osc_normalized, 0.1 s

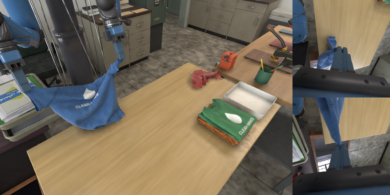R 380 -304 286, 38 0 -93, 90 25 36, 3. L 384 77 288, 37 0 -93, 93 -1 37, 3. Base. Camera 998 -245 650, -59 45 -66, 60 80 0

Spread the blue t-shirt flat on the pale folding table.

[0.000, 0.000, 0.000, 0.000, 0.000, 0.000, 0.92, 0.000, 0.000, 0.000, 0.000, 0.000, 0.000, 1.00, 0.000, 0.000, 0.000]
